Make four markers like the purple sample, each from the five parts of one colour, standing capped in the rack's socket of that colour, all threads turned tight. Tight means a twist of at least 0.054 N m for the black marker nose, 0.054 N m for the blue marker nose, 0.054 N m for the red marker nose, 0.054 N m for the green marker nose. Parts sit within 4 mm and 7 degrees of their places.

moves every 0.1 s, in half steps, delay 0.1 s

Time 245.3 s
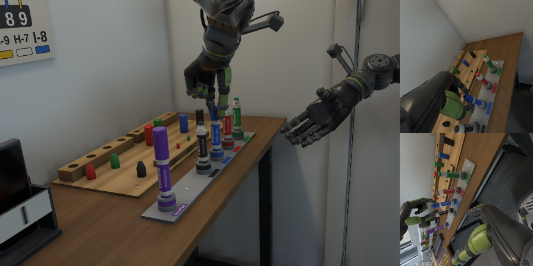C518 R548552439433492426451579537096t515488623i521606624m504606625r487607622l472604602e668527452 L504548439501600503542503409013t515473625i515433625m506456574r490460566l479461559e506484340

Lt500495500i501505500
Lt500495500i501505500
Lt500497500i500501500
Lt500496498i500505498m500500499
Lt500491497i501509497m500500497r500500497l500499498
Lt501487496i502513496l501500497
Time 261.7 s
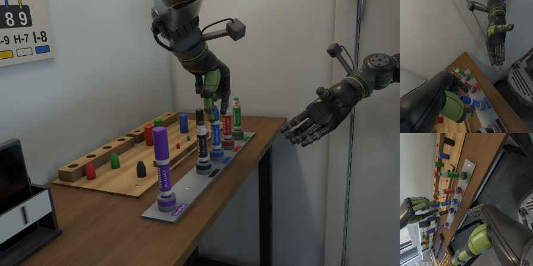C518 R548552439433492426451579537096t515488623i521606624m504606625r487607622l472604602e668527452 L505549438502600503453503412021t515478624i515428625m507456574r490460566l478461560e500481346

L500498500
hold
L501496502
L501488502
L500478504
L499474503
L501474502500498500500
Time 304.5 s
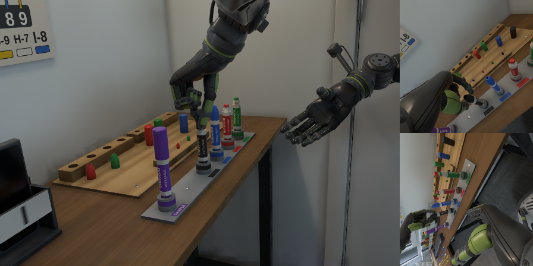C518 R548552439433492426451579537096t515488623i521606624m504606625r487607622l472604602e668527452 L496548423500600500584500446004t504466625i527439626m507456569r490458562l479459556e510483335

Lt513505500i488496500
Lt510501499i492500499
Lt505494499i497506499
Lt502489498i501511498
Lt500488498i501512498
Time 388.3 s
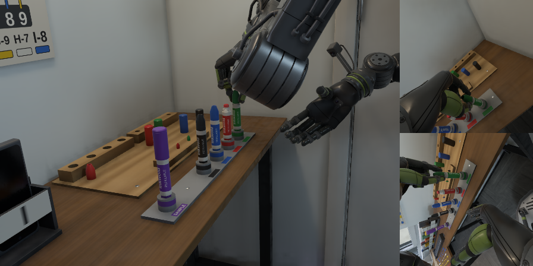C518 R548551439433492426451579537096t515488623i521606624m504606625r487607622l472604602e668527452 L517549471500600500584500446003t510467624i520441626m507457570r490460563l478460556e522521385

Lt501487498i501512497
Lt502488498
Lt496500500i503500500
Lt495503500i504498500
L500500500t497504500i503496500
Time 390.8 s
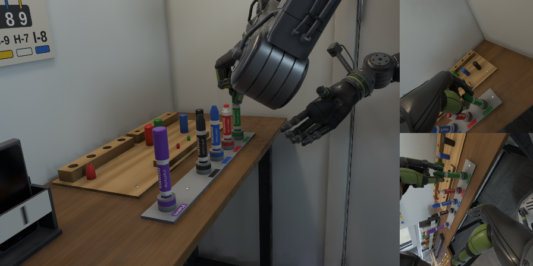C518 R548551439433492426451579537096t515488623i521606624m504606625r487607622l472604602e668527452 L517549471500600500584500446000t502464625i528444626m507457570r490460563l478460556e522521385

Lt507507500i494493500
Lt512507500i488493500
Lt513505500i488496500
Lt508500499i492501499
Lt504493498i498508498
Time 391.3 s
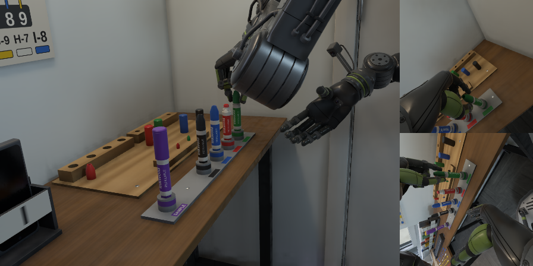C518 R548551439433492426451579537096t515488623i521606624m504606625r487607622l472604602e668527452 L517549471500600500584500446010t513471625i518435626m507457570r490460563l478460556e522521385

Lt501488498i501513498
Lt498489498i502512497
Lt498490498
Lt498490498i503511497
Lt498489498i503511497
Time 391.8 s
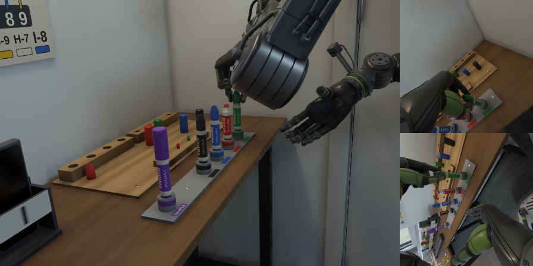C518 R548551439433492426451579537096t515488623i521606624m504606625r487607622l472604602e668527452 L517549471500600500584500446005t514468624i516440626m507457570r490460563l478460556e522521385

Lt498488497i504511496
Lt498487497i504512496
Lt499487497
Lt500487498i502512497
Lt501487498i500513497
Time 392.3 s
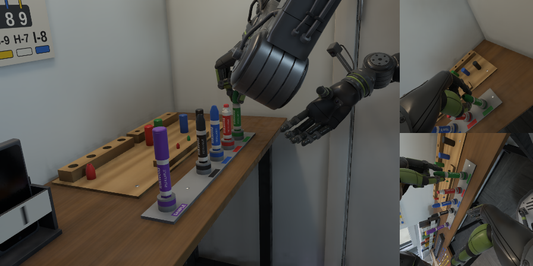C518 R548551439433492426451579537096t515488623i521606624m504606625r487607622l472604602e668527452 L517549471500600500584500446001t508465624i523442626m507457570r490460563l478460556e522521385

Lt497497500i503503500
Lt497501500i504500500
Lt496502500i504498500
Lt499504500i502496500
Lt504506500i496494500
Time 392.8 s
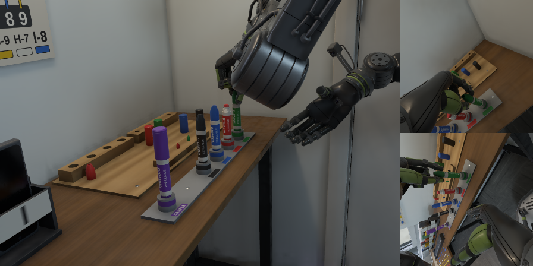C518 R548551439433492426451579537096t515488623i521606624m504606625r487607622l472604602e668527452 L517549471500600500584500446000t502464624i528444626m507457570r490460563l478460556e522521385

Lt510507500i490493500
Lt513506500i487494500
Lt510502500i491499500
Lt506496499i496505499
Lt502489498i500511498
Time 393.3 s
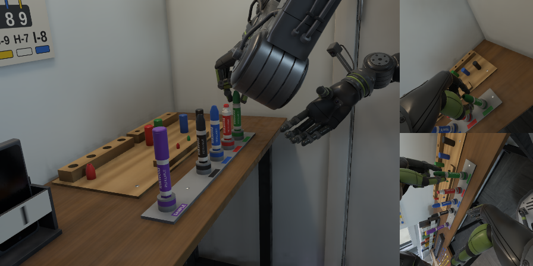C518 R548551439433492426451579537096t515488623i521606624m504606625r487607622l472604602e668527452 L517549471500600500584500446011t514472624i516435626m507457570r490460563l478460556e522521385

Lt501487497i501513497
Lt498489498i502511497
hold
Lt497490498i503511497
Lt498489497i504512496
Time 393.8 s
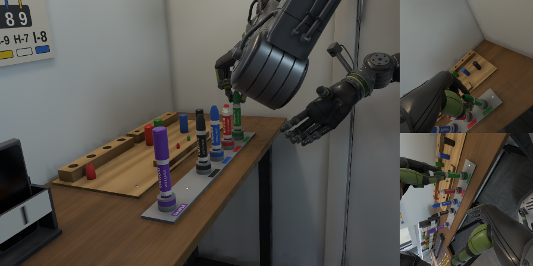C518 R548551439433492426451579537096t515488623i521606624m504606625r487607622l472604602e668527452 L517549471500600500584500446005t515468624i516440626m507457570r490460563l478460556e522521385

Lt497488497i504512496
Lt498487497i504512496
Lt499486498i502512497
Li501512497
Lt502488498i499512497
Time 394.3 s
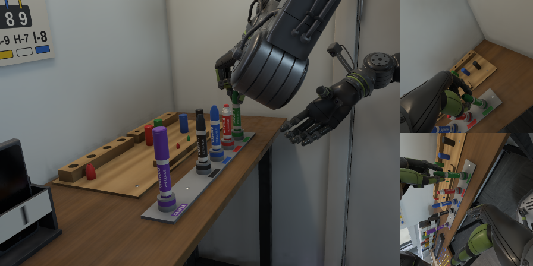C518 R548551439433492426451579537096t515488623i521606624m504606625r487607622l472604602e668527452 L517549471500600500584500446000t507465624i523442626m507457570r490460563l478460556e522521385

L500500500t497499500i503501500
Lt495502500i504498500
Lt497503500
Lt501505500i499495500
Lt508507500i493493500
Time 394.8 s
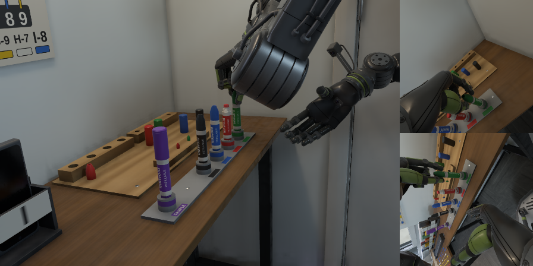C518 R548551439433492426451579537096t515488623i521606624m504606625r487607622l472604602e668527452 L517549471500600500584500446000t502464624i529443626m507457570r490460563l478460556e522521385

Lt513507500i488493500
Lt512504500i489497500
Lt507498499i494503499
Lt503492498i499509498
Lt501488497i501513497
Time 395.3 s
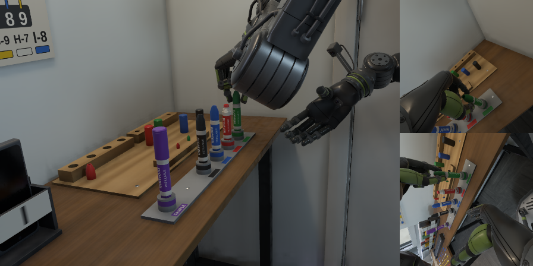C518 R548551439433492426451579537096t515488623i521606624m504606625r487607622l472604602e668527452 L517549471500600500584500446010t516471624i516436626m507457570r490460563l478460556e522521385

Lt498489498i501512497
Li502511497
Lt498489498i503511497
Lt498489497i504511497
Lt498488497i504512497
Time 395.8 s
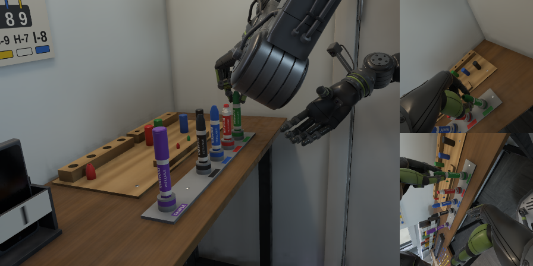C518 R548551439433492426451579537096t515488623i521606624m504606625r487607622l472604602e668527452 L517549471500600500584500446005t514468624i516440626m507457570r490460563l478460556e522521385

Lt498487497i504512496
Lt499487498i503512497
Lt500487498i501512496
Li499512497
Lt497498500i502502500
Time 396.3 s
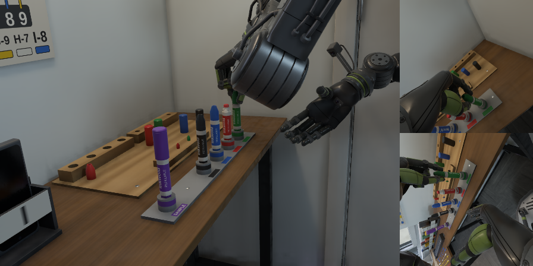C518 R548551439433492426451579537096t515488623i521606624m504606625r487607622l472604602e668527452 L517549471500600500584500446000t507464624i525443626m507457570r490460563l478460556e522521385

Lt496501500i504499500
Lt496502500i505498500
Lt499504500i501496500
Lt505507500i495493500
Lt511507500i489493500
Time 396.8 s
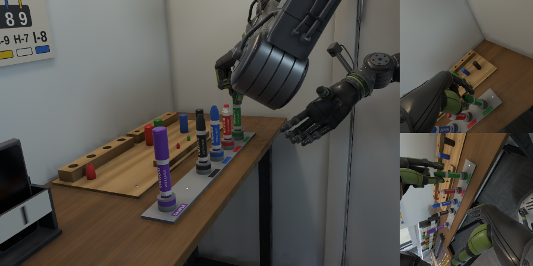C518 R548551439433492426451579537096t515488623i521606624m504606625r487607622l472604602e668527452 L517549471500600500584500446002t502466624i529441626m507457570r490460563l478460556e522521385

Lt513505500i487495500
Lt510500499i492500499
Lt505494499i497507499
Lt502489498i501512498
Lt500488498i501512498
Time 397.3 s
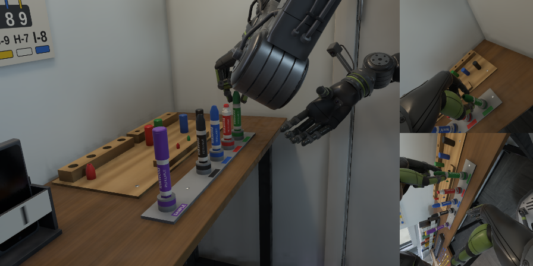C518 R548551439433492426451579537096t515488623i521606624m504606625r487607622l472604602e668527452 L517549471500600500584500446006t516469624i516438626m507457570r490460563l478460556e522521385

Lt498490498i502511497
Lt497490498
Lt497489497i503511496
Lt497488497i503511496
L502500499t498487497i504512496
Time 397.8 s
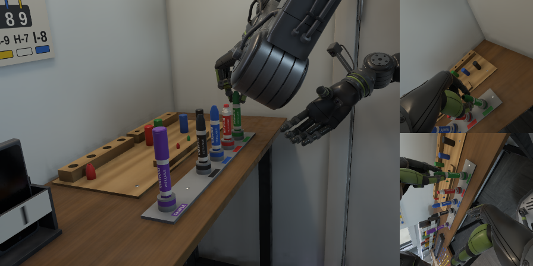C518 R548551439433492426451579537096t515488623i521606624m504606625r487607622l472604602e668527452 L517549471500600500584500446004t513468624i517440626m507457570r490460563l478460556e522521385

Lt499487498i504512497
Lt500487498i503512497
Lt501487498i501512497
hold
Lt497500500i503500500
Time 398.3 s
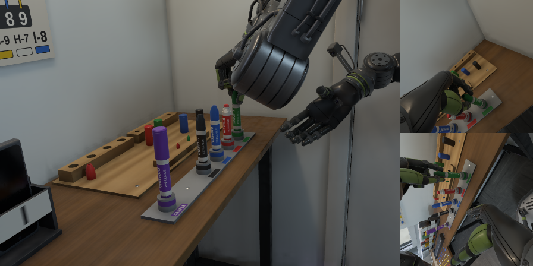C518 R548551439433492426451579537096t515488623i521606624m504606625r487607622l472604602e668527452 L518549471500600500584500446000t506463624i525444626m507457570r490460563l478460556e522521385

Lt495503500i504497500
Lt497504500i503496500
Lt502507500i497494500
Lt509508500i491493500
Lt513507500i487494500
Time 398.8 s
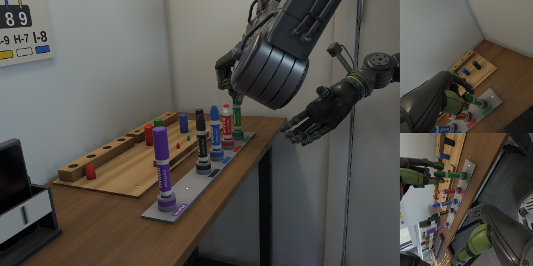C518 R548551439433492426451579537096t515488623i521606624m504606625r487607622l472604602e668527452 L517549471500600500584500446002t502466624i529441626m507457570r490460563l478460556e522521385

Lt511503500i490498500
Lt507496499i495504499
Lt503490498i500510498
Lt501487497i501513497
Lt498489498
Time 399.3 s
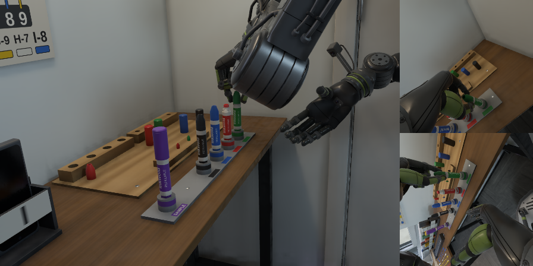C518 R548551439433492426451579537096t515488623i521606624m504606625r487607622l472604602e668527452 L517549471500600500584500446006t516469624i516439625m507457570r490460563l478460556e522521385

Li502511497
Lt497490498i503511497
Lt498489497i504511497
Lt497488497i504512497
Lt498487498i504512497
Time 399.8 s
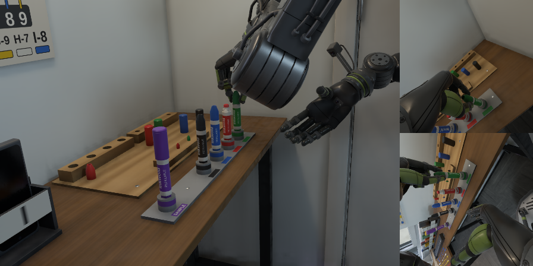C518 R548551439433492426451579537096t515488623i521606624m504606625r487607622l472604602e668527452 L517549471500600500584500446004t513467624i518440626m507457570r490460563l478460556e522521385

Lt499487498i503512497
Lt501487498i501512496
Lt502488498i499512497
Lt497499500i502501500
Lt495502500i504499500
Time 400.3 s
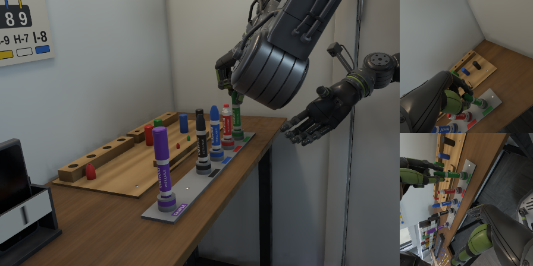C518 R548551439433492426451579537096t515488623i521606624m504606625r487607622l472604602e668527452 L518549471500600500584500446000t505463625i526444626m507457570r490460563l478460556e522521385

Li504498500
Lt500505500i500495500
Lt507507500i494493500
Lt512507500i488493500
Lt513505500i488496500
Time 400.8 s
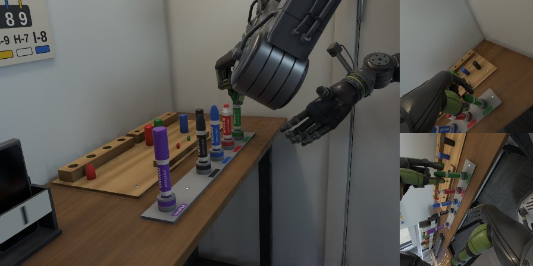C518 R548551439433492426451579537096t515488623i521606624m504606625r487607622l472604602e668527452 L517549471500600500584500446007t506469625i525438626m507457570r490460563l478460556e522521385

Lt508499499i493501499
Lt504493498i498508498
Lt501488498i501513498
Lt498489498i501512498
Li502511497
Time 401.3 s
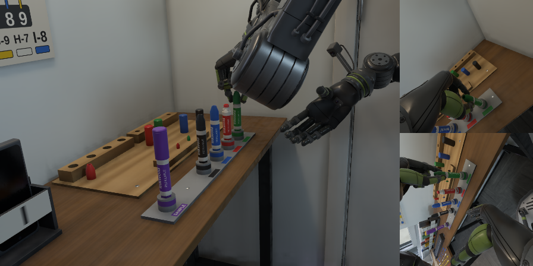C518 R548551439433492426451579537096t515488623i521606624m504606625r487607622l472604602e668527452 L517549471500600500584500446005t516468624i516439626m507457570r490460563l478460556e522521385

Lt498490497i503511496
Lt498489497i504511496
Lt498488497
Lt498487498i503511497
Lt499487498i503512497
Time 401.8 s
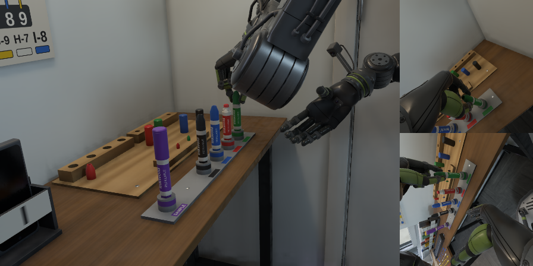C518 R548551439433492426451579537096t515488623i521606624m504606625r487607622l472604602e668527452 L517549471500600500584500446003t511467624i519441626m507457570r490460563l478460556e522521385

Lt500487498
Lt501487498i501512497
Lt497498500i502502500
Lt496500500i504500500
Lt495502500i504498500
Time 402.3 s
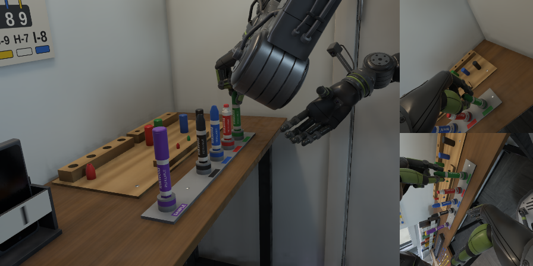C518 R548551439433492426451579537096t515488623i521606624m504606625r487607622l472604602e668527452 L518549471500600500584500446000t504463625i526444626m507457570r490460563l478460556e522521385

Lt498503500i502497500
Lt504506500i496494500
Lt511507500i490493500
Lt514506500i488494500
Lt510502499i491499499
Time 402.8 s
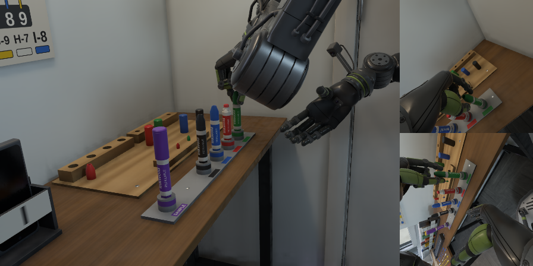C518 R548551439433492426451579537096t515488623i521606624m504606625r487607622l472604602e668527452 L517549471500600500584500446008t509470625i522437626m507457570r490460563l478460556e522521385

Lt505496499i496505499
Lt502490498i500511498
Lt501488498i501513498
Lt498489498
Li502511497
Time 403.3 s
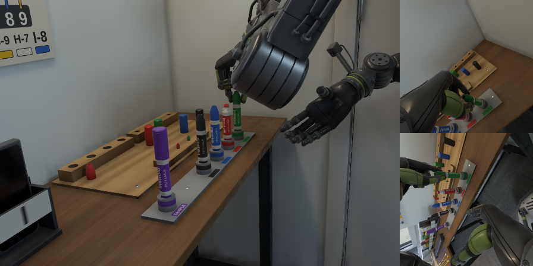C518 R548551439433492426451579537096t515488623i521606624m504606625r487607622l472604602e668527452 L517549471500600500584500446005t516468624i516439626m507457570r490460563l478460556e522521385

Lt497489497i503511496
Li504511496
Lt498488497i505511496
Lt498487498i504512497
Lt499486498
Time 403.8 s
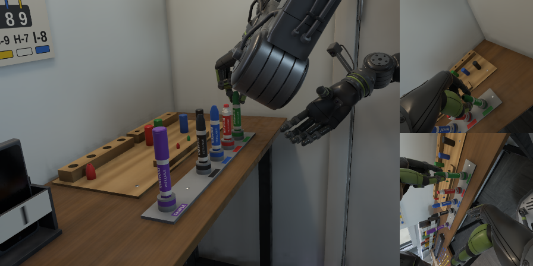C518 R548551439433492426451579537096t515488623i521606624m504606625r487607622l472604602e668527452 L517549471500600500584500446003t511467624i520441626m507457570r490460563l478460556e522521385

Li500512497
L500500500t502488498
Lt497499500i503501500
Lt495502500i505498500
hold
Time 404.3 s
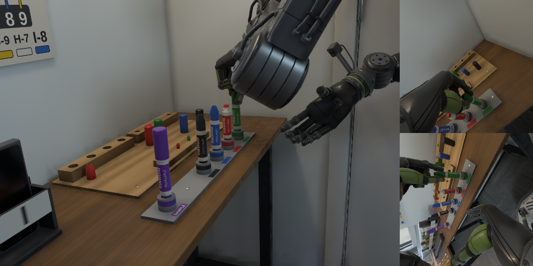C518 R549551439433492426451579537096t515488623i521606624m504606625r487607622l472604602e668527452 L518549471500600501584500446000t504463625i526444626m507457570r490460563l478460556e522521385

Lt501505500i499495500
Lt508507500i492493500
Lt513507500i488493500
Lt512504499i489497499
Lt507498499i494503499
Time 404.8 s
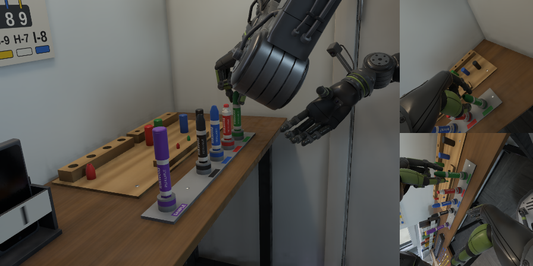C518 R548551439433492426451579537096t515488623i521606624m504606625r487607622l472604602e668527452 L517549471500600500584500446010t511471625i519436626m507457570r490460563l478460556e522521385

Lt504492498i499509498
Lt501488498i501513498
Lt499489498
Lt498490498i502511497
Lt498490497i503511496
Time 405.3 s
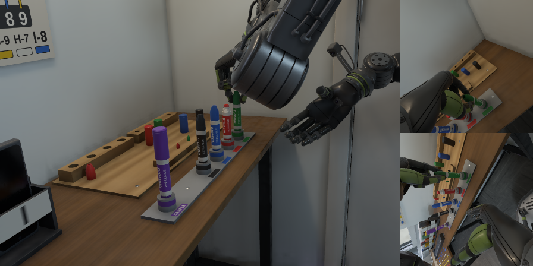C518 R548551439433492426451579537096t515488623i521606624m504606625r487607622l472604602e668527452 L517549471500600500584500446005t515468624i515439626m507457570r490460563l478460556e522521385

Lt498489497i504511496
Lt497488497i504511496
Lt498487498i504512497
Lt499487498i503512497
Lt500487498i501512497
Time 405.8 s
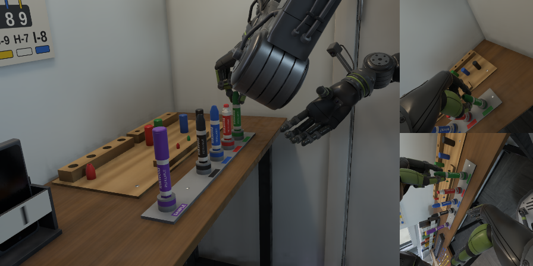C518 R548551439433492426451579537096t515488623i521606624m504606625r487607622l472604602e668527452 L517549471500600500584500446003t510466624i521441626m507457570r490460563l478460556e522521385

Li500512497
Lt497498500i502502500
Lt496501500i504499500
Lt496502500i504498500
Lt499504500i501496500
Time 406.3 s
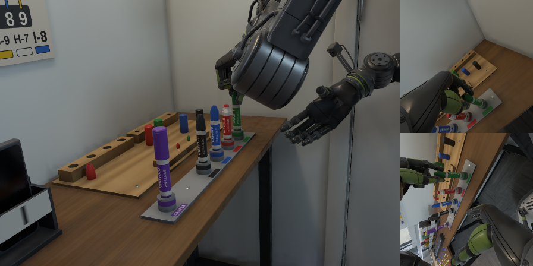C518 R548551439433492426451579537096t515488623i521606624m504606625r487607622l472604602e668527452 L517549471500600500584500446000t504464625i527444626m507457570r490460563l478460556e522521385

Lt505507500i495494500
Lt511507500i489493500
Lt513505500i488495500
Lt510500499i492500499
Lt505494499i497507499
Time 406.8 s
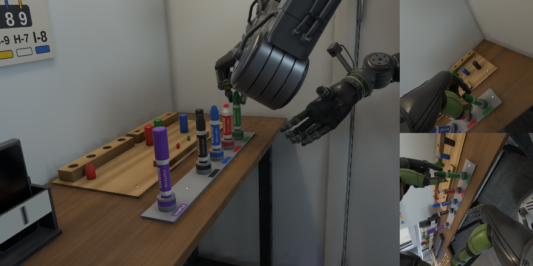C518 R548551439433492426451579537096t515488623i521606624m504606625r487607622l472604602e668527452 L517549471500600500584500446010t512471625i519436626m507457570r490460563l478460556e522521385

Lt501489498i500512498
Lt500488498i501512498
Lt498490498i502511497
Lt498490497
Lt497489497i503511496
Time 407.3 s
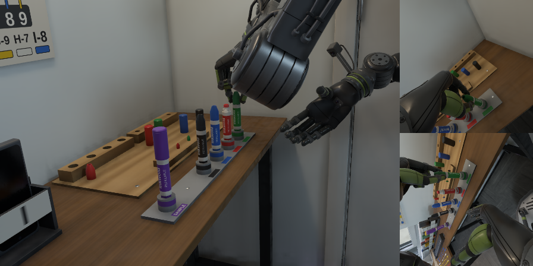C518 R548551439433492426451579537096t515488623i521606624m504606625r487607622l472604602e668527452 L517549471500600500584500446005t515468625i516440626m507457570r490460563l478460556e522521385

Lt497488497i504511496
Lt497488497i504512496
Lt498487498i504512497
Lt499487498i502512497
Lt501487498i501512497
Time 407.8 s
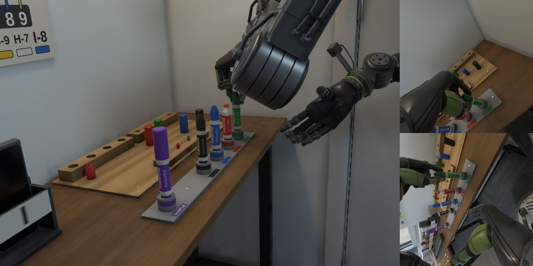C518 R548551439433492426451579537096t515488623i521606624m504606625r487607622l472604602e668527452 L517549471500600500584500446002t509466624i522442626m507457570r490460563l478460556e522521385

hold
Lt497500500i503500500
Lt495503500i504498500
Lt497504500i503497500
Lt502506500i498494500
